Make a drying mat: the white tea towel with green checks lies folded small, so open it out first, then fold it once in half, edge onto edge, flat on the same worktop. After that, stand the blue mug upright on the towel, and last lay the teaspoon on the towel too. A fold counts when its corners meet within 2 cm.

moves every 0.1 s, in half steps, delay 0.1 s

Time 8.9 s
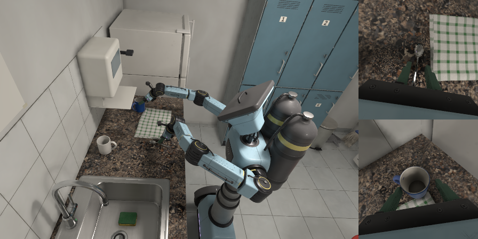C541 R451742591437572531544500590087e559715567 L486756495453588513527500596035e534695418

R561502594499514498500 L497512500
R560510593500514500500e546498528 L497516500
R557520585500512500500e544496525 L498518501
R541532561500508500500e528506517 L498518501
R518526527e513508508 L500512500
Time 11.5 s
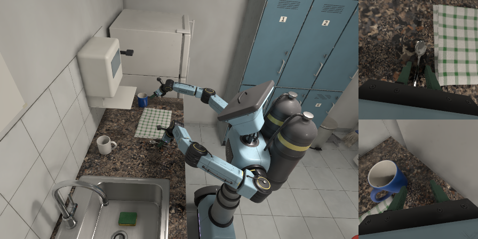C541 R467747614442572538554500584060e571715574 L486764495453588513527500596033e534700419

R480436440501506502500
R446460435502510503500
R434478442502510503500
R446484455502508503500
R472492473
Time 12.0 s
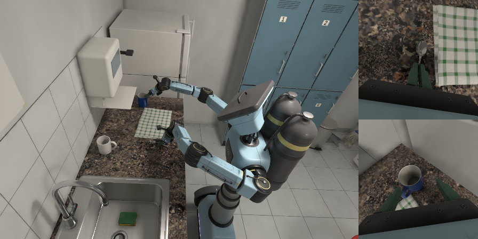C541 R458735599442570542559500581090e563712570 L486764495453588513527500596005e534700419

R491496492
hold
hold
R480530513500500500520
R461558527
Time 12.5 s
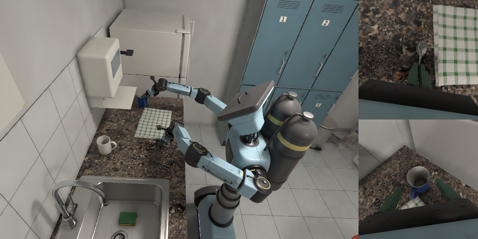C541 R454734596442570543560500580090e557712566 L486764495453588513527500596005e534700419

R453570531
R457562530
R467548523
R478536517
R487518510
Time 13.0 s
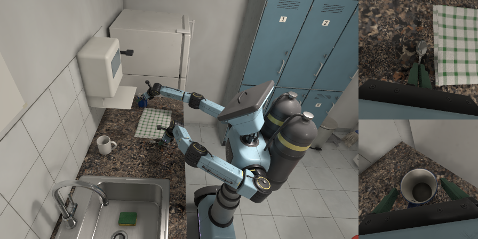C541 R444749603443570543560500580110e546716555 L486764495453588513527500596005e534700419

hold
R500500500
hold
hold
R500500500500500500460 L505458486
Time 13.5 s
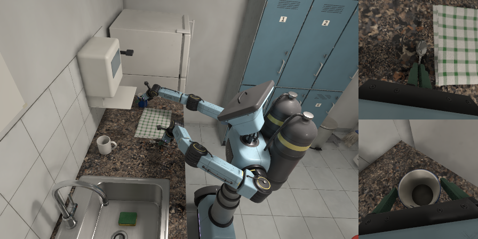C541 R442752605443570543560500580110e542715550 L486764495453588513527500596005e534700419

R500500500500500500460 L509422473
R500498500501500502460 L513430455502494499500
R499500498500500500465 L516462445502486499500
R500502500 L511484449500476500500
L509496458499468498500
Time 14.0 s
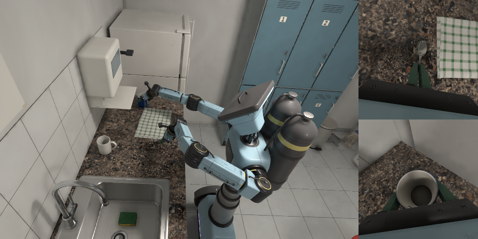C541 R442751605442569543560500580078e542716550 L489751486453587512523499597005e532689409

L511500452497466500500
R502500503 L516500438498464501500
R516486508500498500500 L518500428500464500500
R533474517500496500500 L520502427499464498500
R545476523500488500500 L521500429499464498500
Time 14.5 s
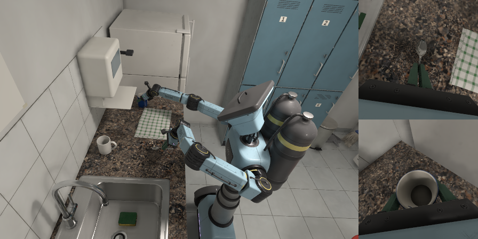C541 R443751605443570543560500580078e544716553 L492750471452587496491499600005e532684403

R550486523500478500500e572502566 L520500427500464500500
R553496523500476500500e576500560 L519502426500464500500
R555498526498476501500 L520500427499464498500
R551498524498476501500 L521500429499464498500
R548502521500478500500 L521502429497464500500
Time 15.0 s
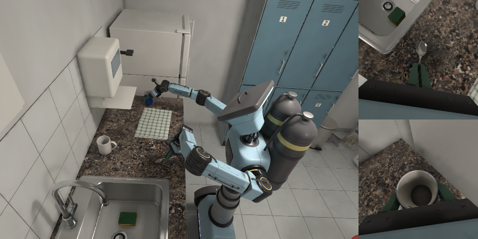C541 R459748612435569531543500590078e566717571 L498751449457588479455499589005e532679390

R540510517500488500500 L521502429498464501500
R531516514 L521500429500464500500e507484462
R516512508 L521500429499464498500
L522500430499466498500
L521500429500464500500
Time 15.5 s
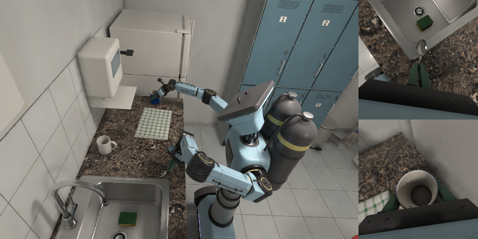C541 R466751616433569526536500593078e573718575 L504751432465588466430500572005e533676382

L521500429500464500500
L524502429499464498500
L524502432499464498500
L522500436500464500500
L519500443498466501500
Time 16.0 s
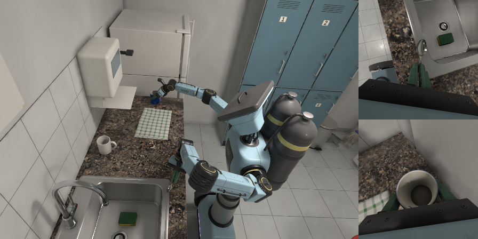C541 R466751616433569526536500593078e573718575 L510752413479588457410500544005e534675369

L516500455497464500500e507494477
L513504468499466498500
L514526462500478500500
L515548451
L511554464
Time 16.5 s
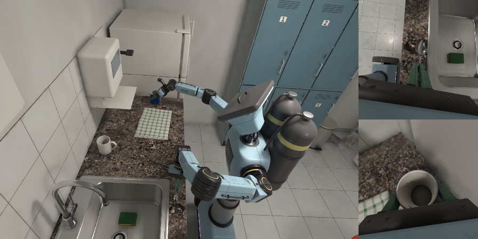C541 R466751616433569526536500593078e573718575 L514754400492588452401500516005e536675361

L504546489500500500500
L501528502
hold
hold
L502500499
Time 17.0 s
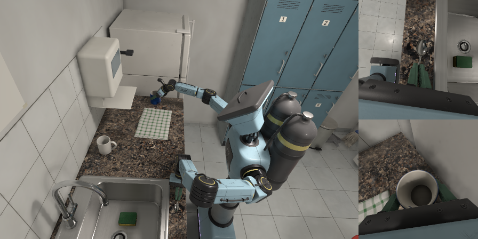C541 R466751616433569526536500593078e573718575 L516764396493587452401500515005e534680358

L500500500
R500502500
R502506499
R502510499
R500498500
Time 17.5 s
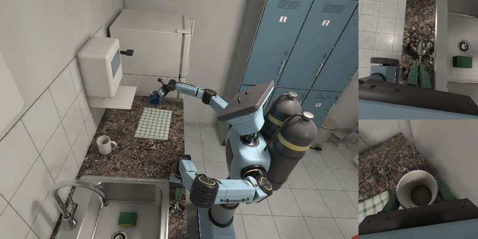C541 R466751616432569526536500593078e573718575 L516764396493588452401500515005e534680358

hold
hold
hold
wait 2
R500500500500500500520 L500500500500500500533
hold
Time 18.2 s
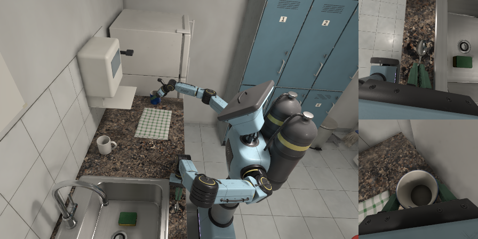C541 R466751616433569526536500593078e573718575 L516764396493588452401500516005e534680358

R502500499
hold
hold
hold
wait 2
R508486497 L500492500
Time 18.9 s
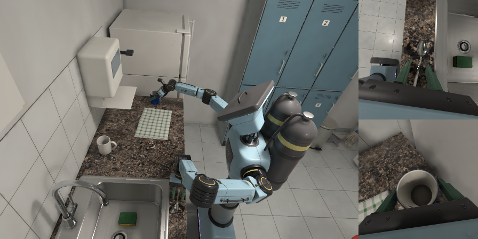C541 R466751616433569526536500593098e573718575 L516764396493588452401500516038e534680358

R526450491 L500470500
R544418482 L500450500
R551408474 L500444503
R547424467498498497500 L495452506500504500500
R537450452496494491500 L488458511500514500500
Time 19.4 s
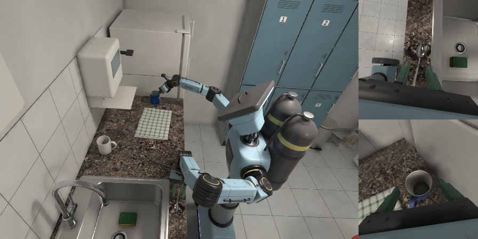C541 R475736612433569526536500593098e582714579 L516755396492588452401500516038e537676357

R529478438495492484500 L487464512500524500500
R521498429494490479500 L485470516500532500500
R518508421493488478500 L484476519500536500500
R519514416492488476500 L483476523500536500500
R519514413492488476500 L481476524500536500500e506486505
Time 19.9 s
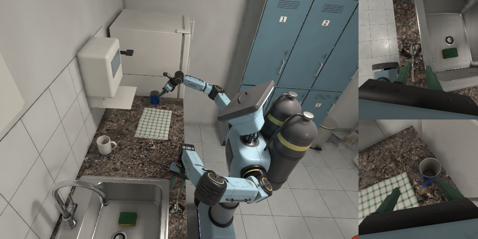C541 R483731593443581517527499596098e584711579 L512745401480588456409500541038e540671357

R517516407492488476500 L478480527500536500500e505486506
R514520406495490476500 L478484527500536500500
R508520418494490479500 L479488526500536500500
R502520430497492482500 L481492524500536500500
R500522440498494484500e469498489 L483494523502536499500e500502497
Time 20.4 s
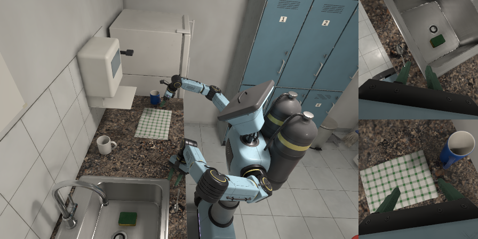C541 R487735572458591508518499598098e579712578 L507740407468587464426500567038e540670358

R497524440498494484500e469496486 L483496520502536499500e503504490
R496522438498494487500 L483498520500536500500
R495524436498494487500 L484498522500536500500
R495526436498492487500 L484498525502536499500
R495526436499494486500 L483500523502536499500
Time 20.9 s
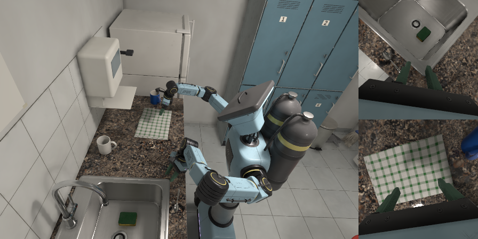C541 R486741555471596505512499599098e570712574 L502739413458588477453501588038e540671356

R495526436499494486500 L483500523502536499500
R495526436498494487500 L484500525502536499500
R496526438498494487500 L484500525501536502500
R495524441499494486500 L486500521501536502500
R497520447499494486500 L487500520502536499500
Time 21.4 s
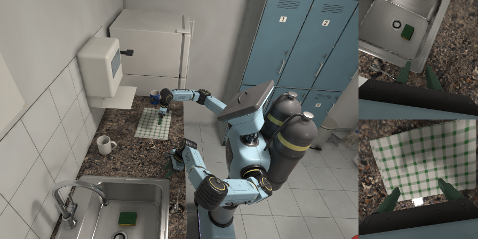C541 R485749536485599502506499600098e557715565 L497739420453588495489500599038e540675352

R498518454498494487500 L486502521502536499500e500508490
R497522457497494490500 L484500525500534500500
R496530458500496493500 L482500526500530500500
R497540470 L479500526500526500500
R498538484 L482500519500520500500
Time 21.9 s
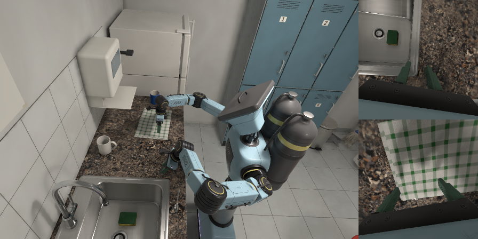C541 R484755524495600500501500600098e550716560 L493739426454588508518500598038e539677351

R500522497 L491500512500510500500
hold
R500498500
hold
L499500498
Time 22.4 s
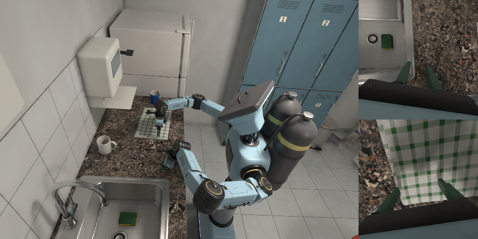C541 R484760522495600500501500600098e550719559 L491739429455588513527500596038e538678352

hold
R501508512
R503518523
R504518525e511498512
R503514518
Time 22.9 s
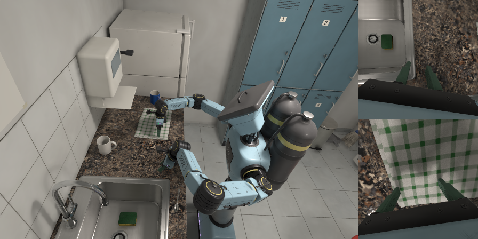C541 R484762526495600500501500600098e552719561 L491739429455588513527500596038e538678352

R500508510
R501504504
hold
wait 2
R500502500
R500504500
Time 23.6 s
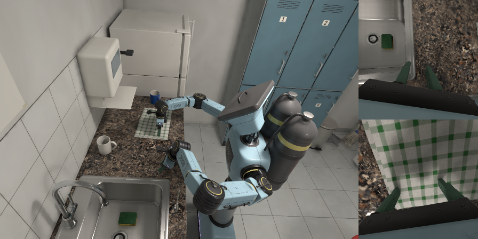C541 R484763527495600500501500600098e553719562 L491739429455588513527500596038e538678352

R500506500
R500506500
R498506501
hold
hold
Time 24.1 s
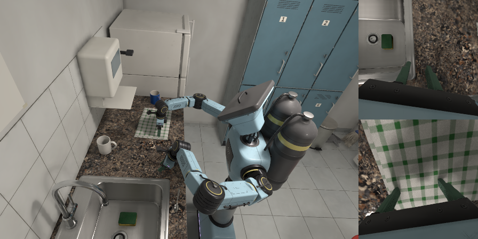C541 R484764527494600500501500600098e553719562 L491739429455588513527500596038e538678352

R500504500
R506506488502500499500
R514506472 L500500500
R522506453
R529508438
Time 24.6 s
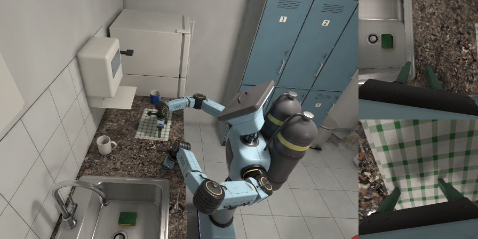C541 R486764524495600500501501600098e553720561 L491739429455588513527500596038e538678352

R534508429
R537508427
R538508424
R538508424
R538508424
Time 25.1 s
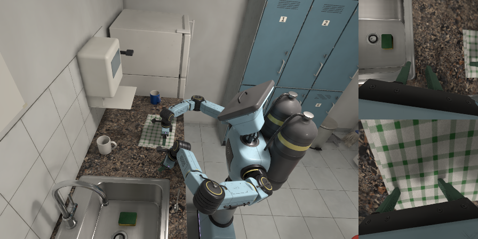C541 R495764505495600500501501600098e550722558 L491739429455588513527500596038e538678352

R537508427
R533510435
R529508445
R519508466
hold
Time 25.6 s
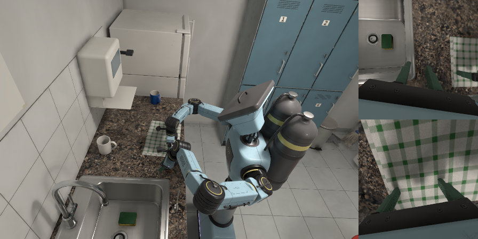C541 R503764487495600500501500600098e543724551 L491739429455588513527500596038e538678352

hold
hold
R497472500503500498490
R489438498503500500490e487454492
R469438496502496509460e486446488
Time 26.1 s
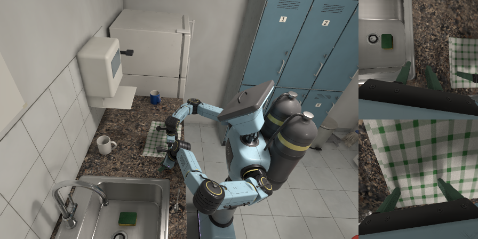C541 R502758487495600500501500600088e542719550 L491739429455588513527500596038e538679352

R452460493500492517460e491464492
R431474492500488523463
R421484492499486526500
R416480491498486527500
R418482492498486527500
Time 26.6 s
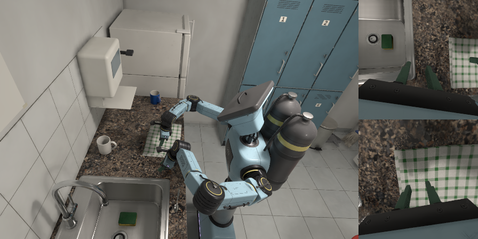C541 R484750485475597498491500600037e539714546 L491739428455588513527500596038e538679352

R431486492498488521500
R450490493499492516500
R475494497500494510500
R491496502499498506500
hold
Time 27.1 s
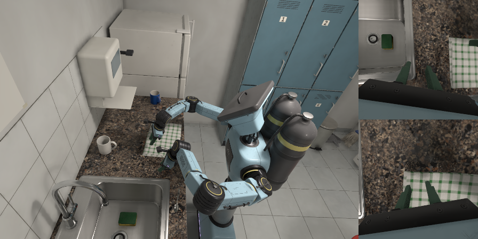C541 R473748484464593495484499599037e537714544 L491739429455588513527500596038e538679352

hold
R482542499500512500500
R466580498500522500500
R472582499
R487558500e499518496
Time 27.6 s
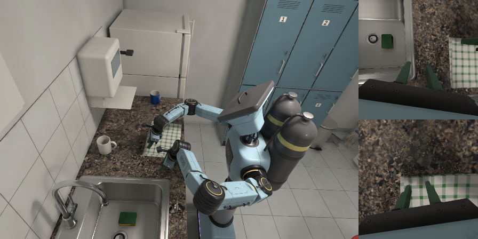C541 R468758484464593498493499600037e536718541 L491739429455588513527500596038e538679352

R500530500e503510500
R500508500501502502500e503506500
Re500500500
hold
hold
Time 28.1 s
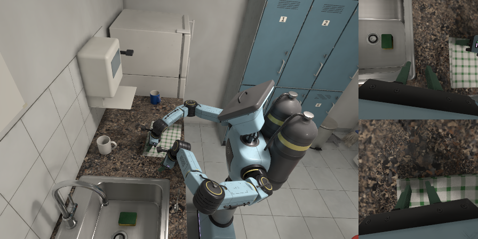C541 R467763484462593499495499600037e536721540 L491739429455588513527500596038e538679352

hold
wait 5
R501506502499500498490
R501506502499500498490
R500506500502500499490
R500506500502500499490
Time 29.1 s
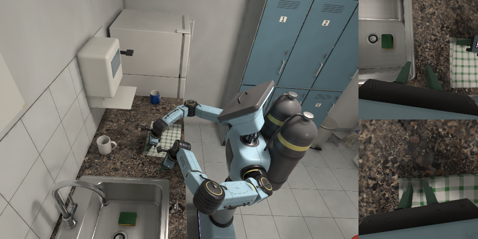C541 R467763484463593498494500600028e536721541 L491739429455588513527500596038e538679352

R500506500500500500490
R500506503500500500491
R500506503502500499491
R500506500502500499495
R500506500500500500495
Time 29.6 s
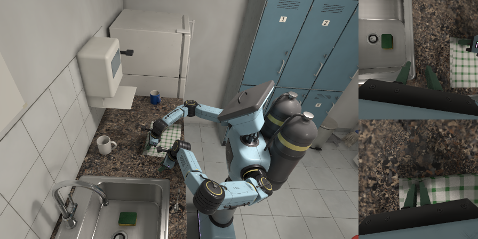C541 R467763484463593499494499600009e536721541 L491739429455588513527500596038e538679352

hold
hold
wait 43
R498498501499500498540
R497490500499500498540
R496490498499500498540
